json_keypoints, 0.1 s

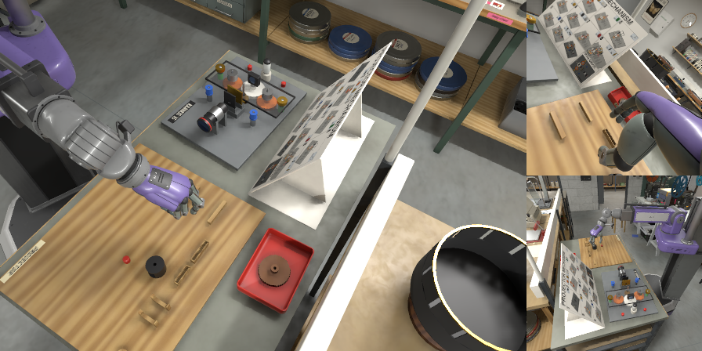R 634 239 130, 0 1 -100, 67 74 0, 52, tips 15 15 122, 24 81 123, 6 81 123, -8 31 78, -18 32 70. Base. Camera 1033 111 842, -42 37 -83, 59 80 6
{"arm": {"points": [634.4, 238.4, 249.9, 610.5, 212.5, 129.8, 658.3, 265.7, 130.1], "thumb": [15.4, 14.5, 121.9], "index": [23.9, 81.2, 123.0], "middle": [6.4, 80.9, 123.0], "ring": [-8.4, 31.2, 78.0], "little": [-18.2, 32.3, 70.1]}, "base": [0.0, 0.0, 0.000]}

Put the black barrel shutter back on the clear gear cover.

{"arm": {"points": [661.9, 190.5, 241.3, 637.0, 164.6, 121.3, 686.6, 216.2, 121.3], "thumb": [15.4, 15.2, 121.9], "index": [23.8, 81.4, 123.0], "middle": [6.3, 81.3, 123.0], "ring": [-8.4, 31.3, 77.4], "little": [-17.5, 31.8, 69.8]}, "base": [0.1, 0.0, 0.000]}
